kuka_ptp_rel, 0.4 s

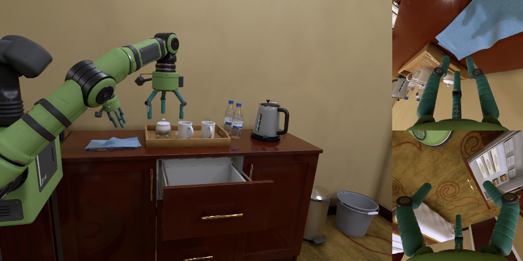R joints 136 -15 -119 33 -32 109 -135, 468 59 482, 0 0 -100, 0 100 0, 102. L joints 89 113 -57 121 92 -99 86, 295 523 345, 34 22 -91, -93 22 -30, 38. Torso joints 520. Camera 384 -742 659, 23 94 -26, 97 -22 5

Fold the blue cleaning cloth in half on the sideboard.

R: PTP_REL {A1 0.15, A2 0.39, A3 0.05, A4 1.04, A5 0.05, A6 -0.57, A7 0.31}
L: PTP_REL {A1 3.70, A2 2.36, A3 -3.45, A4 -1.11, A5 4.51, A6 3.23, A7 20.89}
L: GRIP(35.1)
SET_torso({t1 1.5})
